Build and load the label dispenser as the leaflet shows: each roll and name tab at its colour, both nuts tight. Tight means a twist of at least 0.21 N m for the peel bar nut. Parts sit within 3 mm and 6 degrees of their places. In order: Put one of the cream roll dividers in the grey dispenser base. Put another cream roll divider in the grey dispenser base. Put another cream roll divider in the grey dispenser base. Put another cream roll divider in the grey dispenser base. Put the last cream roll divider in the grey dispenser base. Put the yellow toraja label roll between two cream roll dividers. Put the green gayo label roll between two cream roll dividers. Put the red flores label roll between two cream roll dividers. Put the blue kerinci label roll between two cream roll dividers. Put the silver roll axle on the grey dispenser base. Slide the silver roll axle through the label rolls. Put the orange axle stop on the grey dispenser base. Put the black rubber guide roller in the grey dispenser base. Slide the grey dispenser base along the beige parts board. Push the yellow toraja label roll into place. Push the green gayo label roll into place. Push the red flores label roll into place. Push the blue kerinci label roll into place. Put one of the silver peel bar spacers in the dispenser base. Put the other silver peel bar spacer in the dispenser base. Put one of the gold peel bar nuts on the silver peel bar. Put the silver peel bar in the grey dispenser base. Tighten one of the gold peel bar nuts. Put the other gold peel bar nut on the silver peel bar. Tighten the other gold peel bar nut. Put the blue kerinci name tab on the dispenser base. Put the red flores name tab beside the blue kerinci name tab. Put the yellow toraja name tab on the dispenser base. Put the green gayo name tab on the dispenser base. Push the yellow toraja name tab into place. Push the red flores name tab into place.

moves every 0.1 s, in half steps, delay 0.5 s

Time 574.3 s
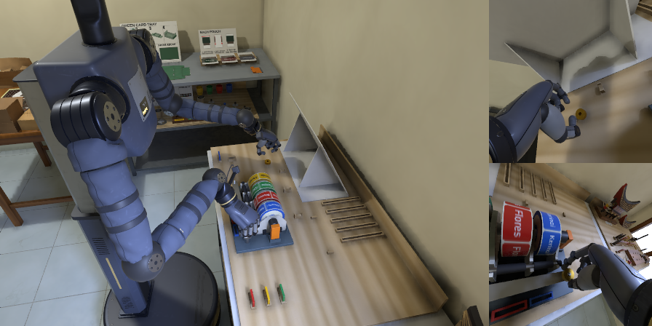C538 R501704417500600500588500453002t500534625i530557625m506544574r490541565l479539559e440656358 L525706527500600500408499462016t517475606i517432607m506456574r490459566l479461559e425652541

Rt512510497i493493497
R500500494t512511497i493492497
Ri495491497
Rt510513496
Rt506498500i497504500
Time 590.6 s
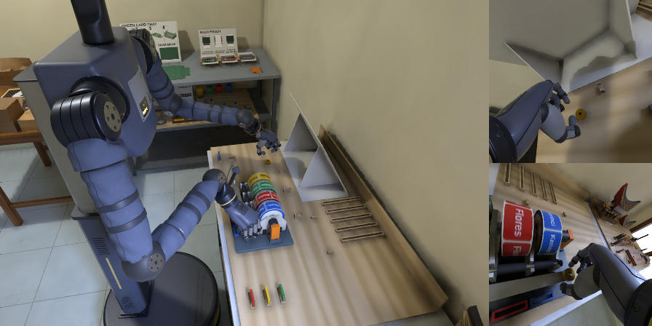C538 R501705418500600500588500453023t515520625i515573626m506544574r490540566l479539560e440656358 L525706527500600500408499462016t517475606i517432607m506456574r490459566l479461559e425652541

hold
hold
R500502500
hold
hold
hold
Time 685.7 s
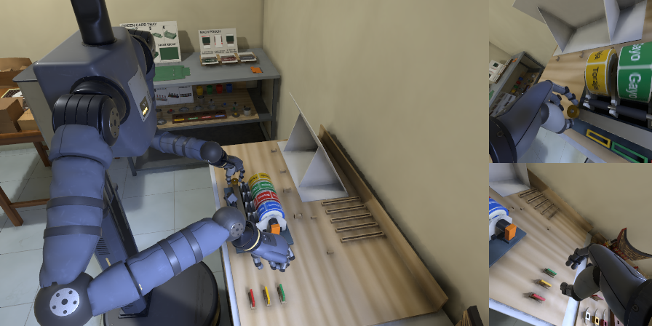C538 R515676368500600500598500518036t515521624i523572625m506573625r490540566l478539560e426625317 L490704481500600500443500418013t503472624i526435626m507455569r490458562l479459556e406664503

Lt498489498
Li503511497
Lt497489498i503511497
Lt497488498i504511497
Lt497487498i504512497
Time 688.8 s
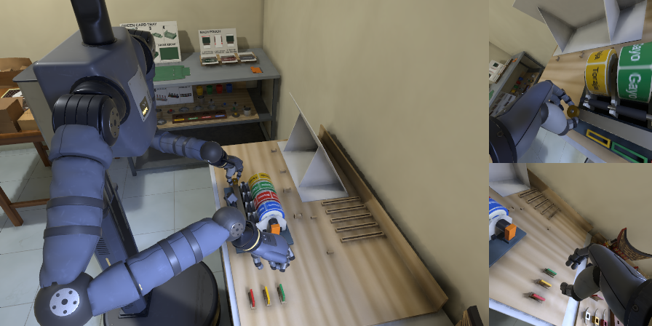C538 R515677368500600500598500518036t515521624i523572625m506573625r490540566l478539560e426625317 L490704481500600500443500418011t512472624i517436625m507455569r490458562l479459556e406664503

Lt501503500i500497500
Lt503502500i497498500
Lt505502500i496499500
Lt504500500i496500500
Lt503496499i498504499
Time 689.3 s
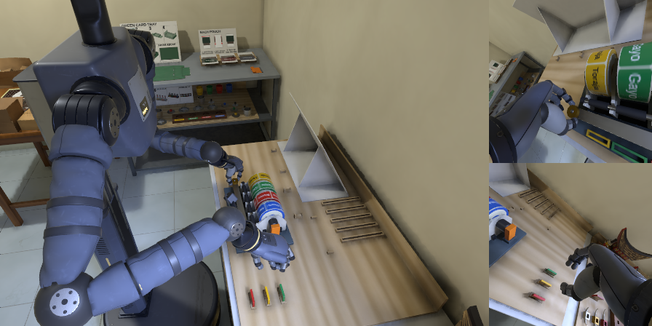C538 R515677368500600500598500518036t515521624i523572625m506573625r490540566l478539560e426625317 L490704481500600500443500418014t510473624i520435625m507455569r490458562l479459556e406664503

Lt502491498i500509498
Lt501487498i501513498
Lt498489498i501512498
hold
hold
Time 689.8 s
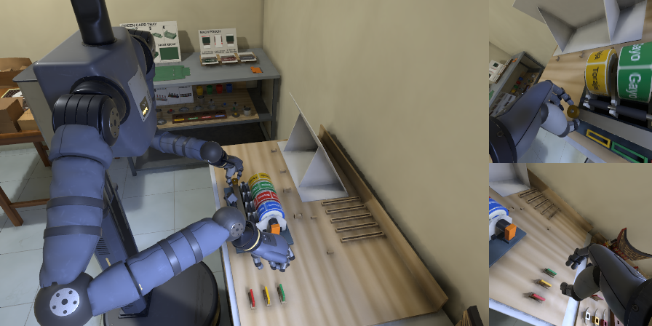C538 R515676368500600500598500518036t515521624i523572625m506573625r490540566l478539560e426625317 L490704481500600500443500418019t514477624i516431625m507455569r490458562l479459556e406664503

L498502501i502511497
Lt500489498
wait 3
Li502511497
Lt502490497i502509497
Lt501496499i501504499
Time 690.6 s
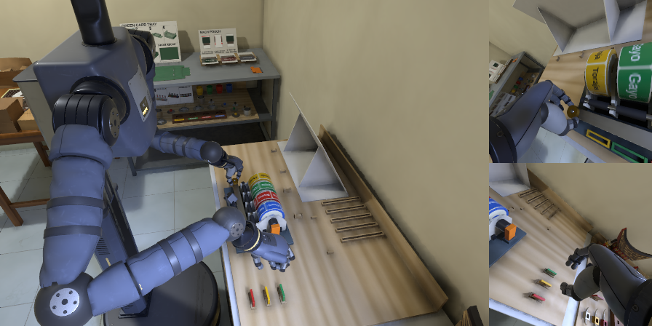C538 R515676368500600500598500518036t515521624i523572625m506573625r490540566l478539560e426625317 L490704481500600500443500418012t513472624i516436626m507455569r490458562l479459556e406663503

Lt500503500i501497500
Lt499505500i500496500
Lt500504500
Li499498500
Lt501501500i498499500
Lt501500500
Li500499500m500500501
Li500499500m500501504r500500502l500501501
Lt501499501l500500502
Lt501498501i499503500m499501504r500502503l500502503
Lt501496500i500505500
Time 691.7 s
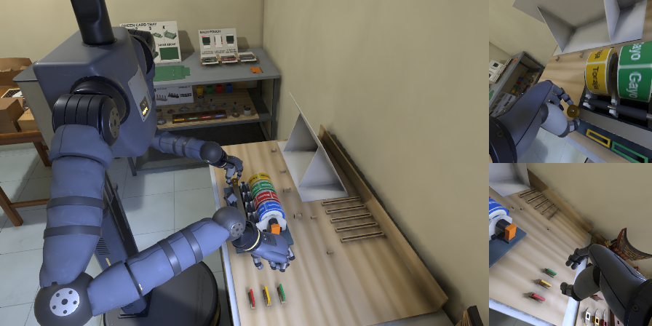C538 R515676368500600500598500518036t515521624i523572625m506573625r490540566l478539560e426625317 L489704481500600500443500418019t514477624i515431625m507455569r490458562l479459556e406664503

Lt500494500
Lt500494500i500505500
Lt500499500i500502500
Lt501495498i501506498m500500499r500500499l500500499
Lt501492497i501509497m500500497r500500497l501500497
hold
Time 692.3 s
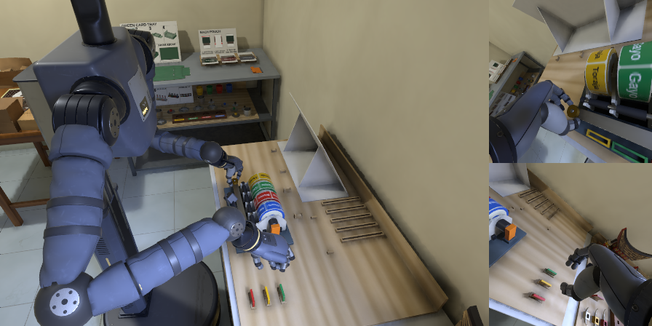C538 R515676368500600500598500518036t515521624i523572625m506573625r490540566l478539560e426625317 L489704481500600500443500418016t515475625i515433626m506457574r490460566l479461559e406663503

Lt501491498i500509498m500500497r500500497l501499497
Lm500500497r500500497l501500497
Lm500500497l500500498
Lm500500497r500500497l500500498
hold
Lm500500497r500499497l500499498
hold
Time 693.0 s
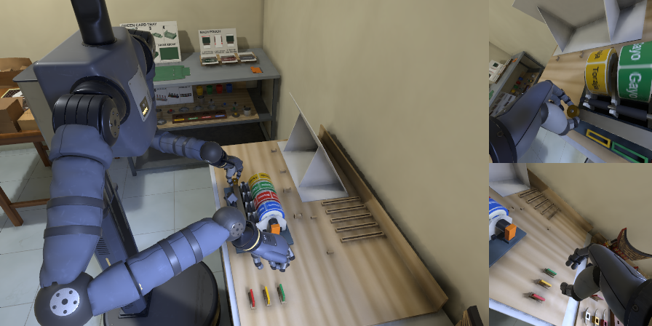C538 R515677368500600500598500518036t515521624i523572625m506573625r490540566l478539560e426625317 L490704481500600500443500418012t515473624i515435625m506456571r490460562l479461556e406664503

Lm500500497r500499498
Lm500500497r500499499l500499499
hold
hold
Lm500499499r500499499l500499499
hold
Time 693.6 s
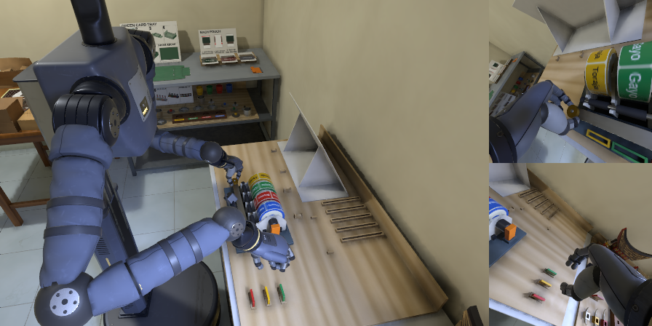C538 R515677368500600500598500518036t515521624i523572625m506573625r490540566l478539560e426625317 L490704481500600500443500418012t515473624i515436625m506456566r490459558l479460552e406663503

hold
Lt501495499i501505499m500501501r500501501l500501501
Lt500504500i500496500m500501503r500501502l500501502
Lt500505500i500495500r500501503l501501503
Lm500500503r500500503
Lm500500502
Lm500500502r500500502l500500501
Lt500499500i500501500m500500502l500500501
Lt500495499i500505499l500500501
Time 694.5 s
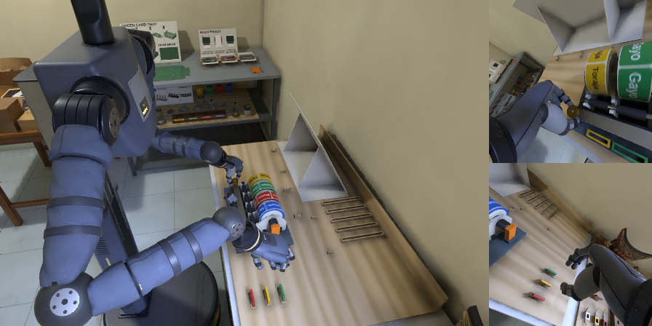C538 R515677368500600500598500518036t515521624i523572625m506573625r490540566l478539560e426625317 L490704481500600500443500418013t515474624i515435626m506456564r490459557l478459552e406663503

Lt501490499i501510499r500500501l500500501
Lt501487498i502513498m500500501
Lt498489498i502512498r500500501l500500501
Lm500500501
Lt497490498i503511497
Lt496489498i504511497
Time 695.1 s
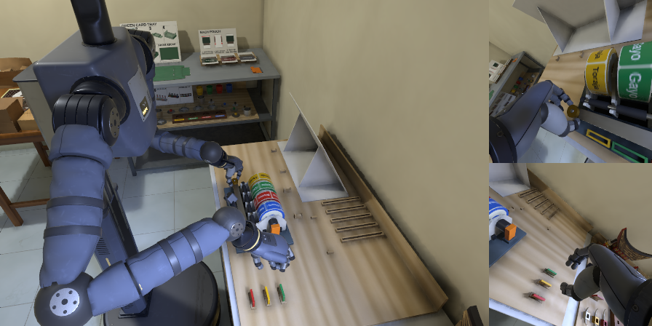C538 R515676368500600500598500518036t515521624i523572625m506573625r490540566l478539560e426625317 L489704481500600500443500418015t515475624i515433625m506457568r490459561l479460555e406663503

Lt496488498i505512497m500500501r500500501
Lt496487498i504512497
Lt497486498i503513497
Li502513497
Lt501487499i501513497
Lt496499500i503503499
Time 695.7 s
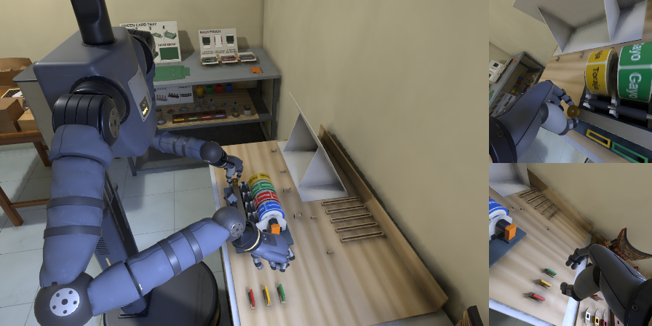C538 R515677368500600500598500518036t515521624i523572625m506573625r490540566l478539560e426625317 L490704481500600500443500418011t511472624i518436626m506457569r490459562l478460556e406663503

Lt495502500i504499499
Li503498500
Lt500505500i500496500
Lt507508500i493493500
Lt513509500i487492500
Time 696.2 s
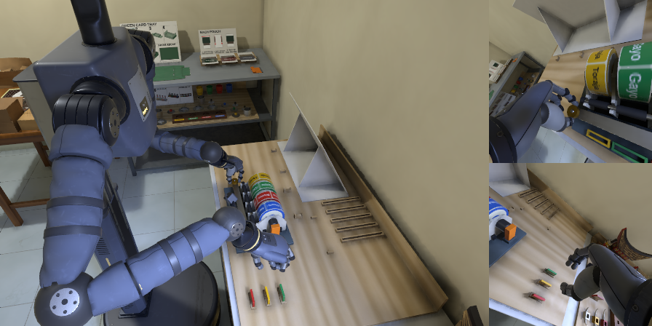C538 R515677368500600500598500518036t515521624i523572625m506573625r490540566l478539560e426625317 L490704481500600500443500418003t502466624i528441626m506457570r490459563l478460556e406664503

Lt514507500i486494500
Lt510501500i491500500
Lt505493499i496507499
Lt502488498i500512498
Lt499488498i501512498
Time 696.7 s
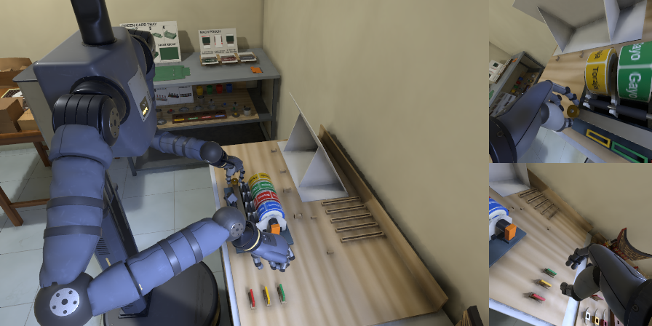C538 R515676368500600500598500518036t515521624i523572625m506573625r490540566l478539560e426625317 L489704481500600500443500418009t500471624i529437625m506457570r490459563l478460556e406663503

Li502511498
Lt498490498i503511497
Lt497489498i504511497
Lt496488498i505511497
Lt496487498i505512497
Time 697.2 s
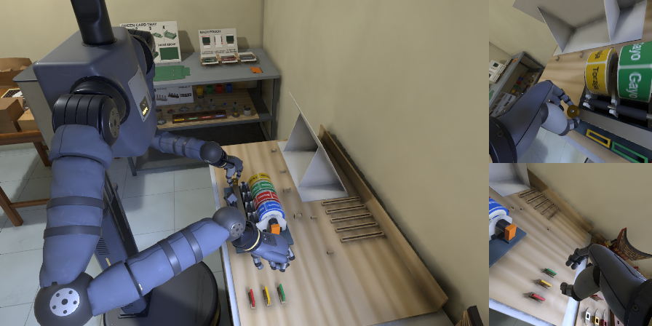C538 R515676368500600500598500518036t515521624i523572625m506573625r490540566l478539560e426625317 L489704481500600500443500418011t514472624i515436625m506457570r490459563l478460556e406663503

Lt497486498i504513497
Lt498486498i502513497
Li500513496
Lt496498500i502503500
Lt496500500i503500500
Lt495502500i504498500
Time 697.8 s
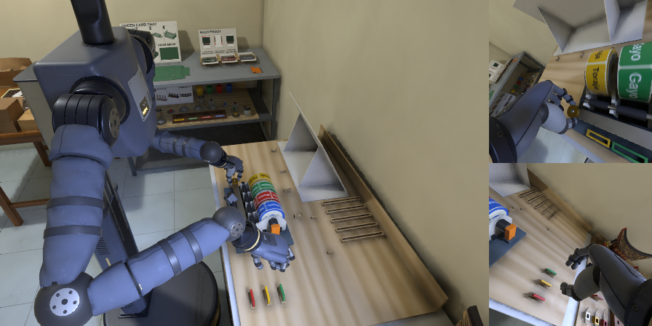C538 R515676368500600500598500518036t515521624i523572625m506573625r490540566l478539560e426625317 L489704481500600500443500418009t508471624i522437626m506457570r490459563l479460556e406663503

Lt498504500i502497499
Lt504507500i496494500
Lt511508500i489492500
Lt515507500i486493500
Lt512503499i489498499
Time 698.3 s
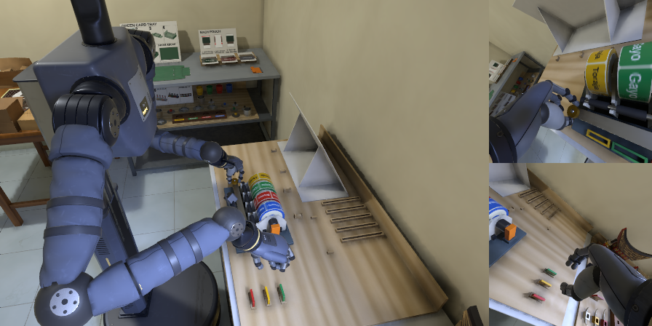C538 R515677368500600500598500518036t515521624i523572625m506573625r490540566l478539560e426625317 L490704481500600500443500418003t500467624i529440626m506457570r490459563l479460556e406664503

Lt507497499i494505499
Lt503490498i499511498
Lt502488498i501513498
Lt499490498
Lt498490498i502510498
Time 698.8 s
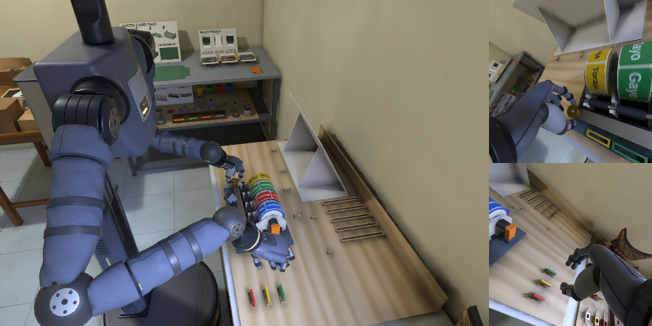C538 R515676368500600500598500518036t515521624i523572625m506573625r490540566l478539560e426625317 L489704481500600500443500418016t508475624i521432626m506457570r490459563l479460556e406663503

Lt497489498i503511497
Lt496489498i504511497
Lt496488498i505512497
Lt496487498i505512497
Lt497486498i503513497
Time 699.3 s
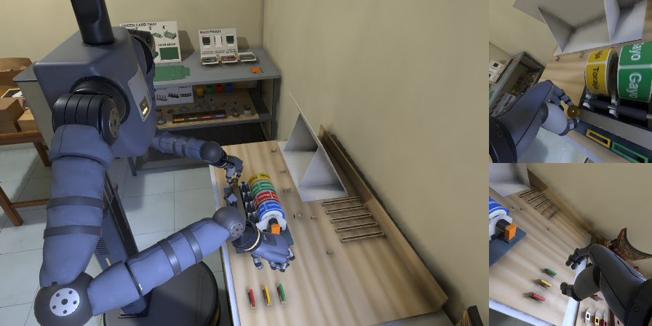C538 R515676368500600500598500518036t515521624i523572625m506573625r490540566l478539560e426625317 L489704481500600500443500418011t514472624i516436625m506457570r490459563l478460556e406663503

Li501513497
Lt501487499i500513497
Lt496499500i503502499
Lt494502500i504499500
Lt496503500i503497500
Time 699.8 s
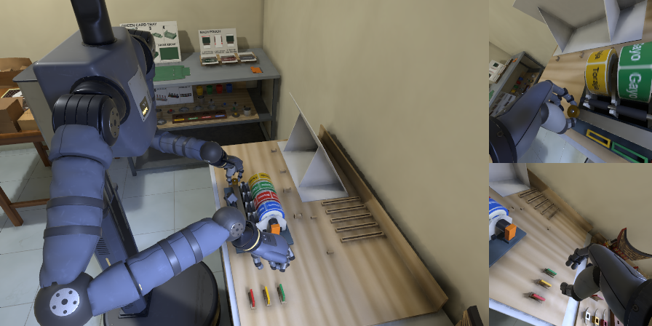C538 R515676368500600500598500518036t515521624i523572625m506573625r490540566l478539560e426625317 L490704481500600500443500418007t506470624i524438626m506457570r490459563l478460556e406663503

Lt501506500i499495500
Lt509508500i492492500
Lt514508500i486492500
Lt514506500i487495500
Lt509499499i492502499
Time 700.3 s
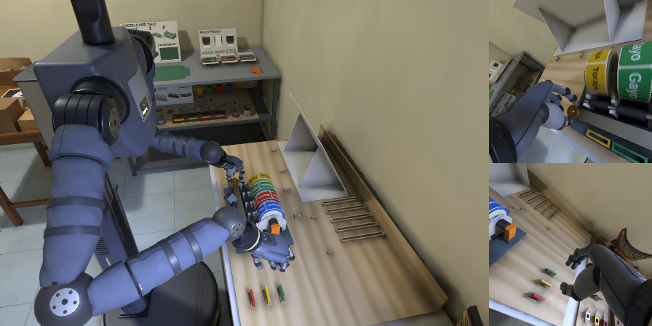C538 R515677368500600500598500518036t515521624i523572625m506573625r490540566l478539560e426625317 L489704481500600500443500418004t498467624i531440626m506457570r490459563l479460556e406664503

Lt504492499i497509499
Lt502487498i500513498
Lt499489498i502512498
Lt498490498
Lt497490498i503511497
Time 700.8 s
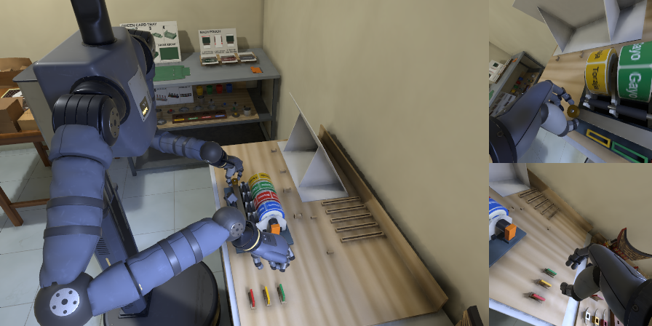C538 R515676368500600500598500518036t515521624i523572625m506573625r490540566l478539560e426625317 L489704481500600500443500418018t513477624i517431626m506457570r490459563l478460556e406663503

Lt497489498i504511497
Lt496488498i504511497
Lt496487498i504512497
Lt497486498i503513497
Lt498486498i502513497
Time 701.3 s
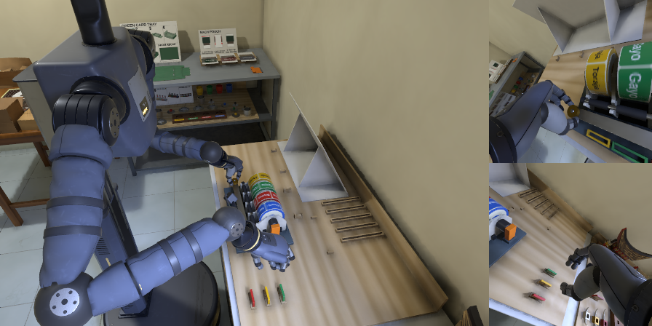C538 R515676368500600500598500518036t515521624i523572625m506573625r490540566l478539560e426625317 L489704481500600500443500418011t513472624i516436626m506457570r490459563l479460556e406663503

Li501513496
Lt496498500i503503499
Lt496501500i504500500
Lt495503500i504498500
Lt499505500i501496500
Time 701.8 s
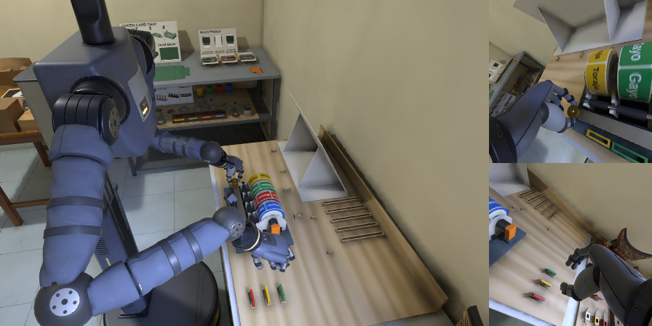C538 R515676368500600500598500518036t515521624i523572625m506573625r490540566l478539560e426625317 L490704481500600500443500418006t504469624i525438626m506457570r490459563l479460556e406664503

Lt506507500i495493500
Lt513508500i488492500
Lt515507500i486494500
Lt511502499i490499499
Lt505495499i495506499
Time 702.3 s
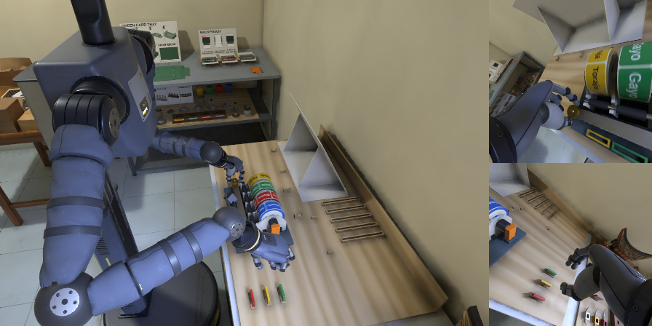C538 R515676368500600500598500518036t515521624i523572625m506573625r490540566l478539560e426625317 L489704481500600500443500418005t497468624i532440626m506457570r490459563l478460556e406664503

Lt502489498i499511498
Lt501488498i500512498
Lt499490498i502511498
Lt498490498
Lt497490498i504511497
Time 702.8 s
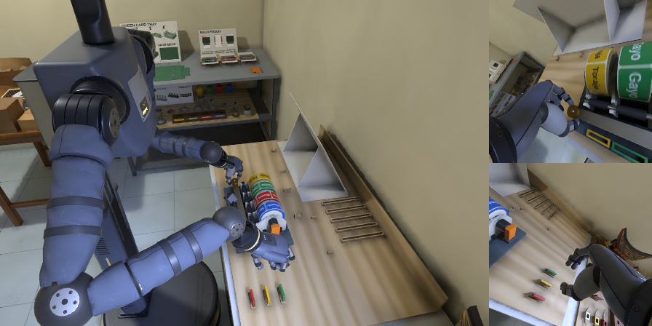C538 R515676368500600500598500518036t515521624i523572625m506573625r490540566l478539560e426625317 L489704481500600500443500418017t514476624i516432625m506457570r490459563l479460556e406663503

Lt496489498i504511497
Lt496488498i505512497
Lt496486498i504512497
Lt497486498i503513497
Lt499486499i501513497
Li500513497
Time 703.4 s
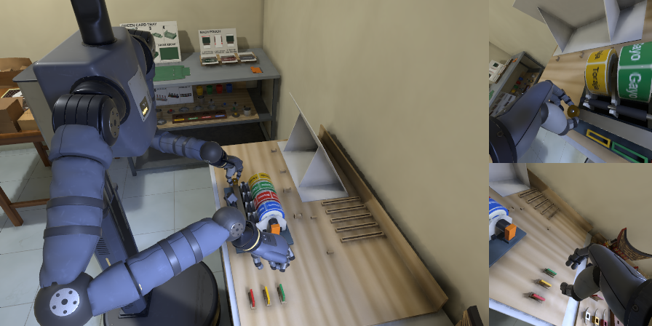C538 R515676368500600500598500518036t515521624i523572625m506573625r490540566l478539560e426625317 L489704481500600500443500418011t513472624i517436626m506457570r490459563l478460556e406663503

Lt496500500i503501500
Lt495503500i505499500
Lt497504500i503497500
Lt502507500i497494500
Lt510508500i490492500
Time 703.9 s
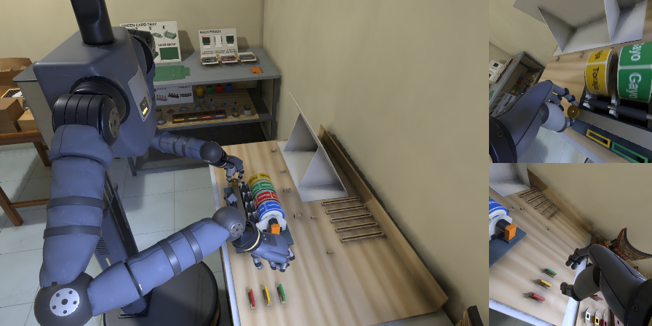C538 R515676368500600500598500518036t515521624i523572625m506573625r490540566l478539560e426625317 L490704481500600500443500418004t503467624i527440626m506457570r490459563l478460556e406664503

Lt515508500i486493500
Lt513504499i488497499
Lt507498499i493503499
Lt503491498i498509498
Lt502487498i501512498
